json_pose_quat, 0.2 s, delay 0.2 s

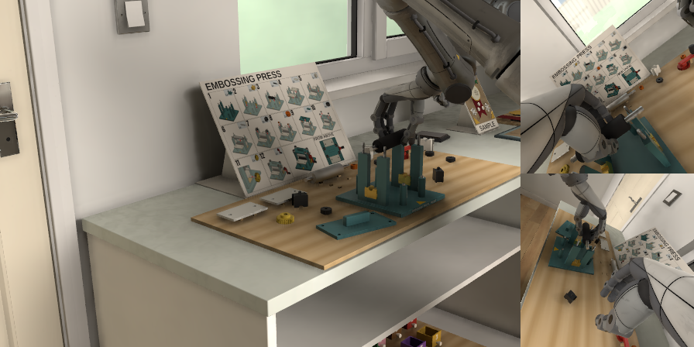R 566 -262 957, 0 0 -100, 50 86 0, 30, tips 15 27 134, 25 74 135, 7 74 135, -11 75 131. L 555 -9 915, 17 0 -98, -98 0 -17, 25, tips 15 -31 134, 25 -72 135, 7 -72 136, -11 -72 132. Base. Camera -282 1229 1281, 69 -67 -29, -70 -71 -3
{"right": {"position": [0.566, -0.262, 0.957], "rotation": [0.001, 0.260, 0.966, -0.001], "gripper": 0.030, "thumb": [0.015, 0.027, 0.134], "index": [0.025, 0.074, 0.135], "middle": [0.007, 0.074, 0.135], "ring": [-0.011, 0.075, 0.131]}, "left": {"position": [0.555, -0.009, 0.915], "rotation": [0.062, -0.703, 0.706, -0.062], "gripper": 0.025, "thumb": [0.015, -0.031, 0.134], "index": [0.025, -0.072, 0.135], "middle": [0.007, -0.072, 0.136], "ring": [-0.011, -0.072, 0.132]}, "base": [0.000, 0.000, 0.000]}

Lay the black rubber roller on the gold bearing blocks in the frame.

{"right": {"position": [0.565, -0.262, 0.957], "middle": [0.007, 0.075, 0.135]}, "left": {"position": [0.554, -0.008, 0.903], "rotation": [0.070, -0.702, 0.707, -0.055], "gripper": 0.010, "thumb": [0.016, -0.050, 0.128], "index": [0.024, -0.061, 0.132], "middle": [0.006, -0.065, 0.133], "ring": [-0.011, -0.068, 0.131]}}
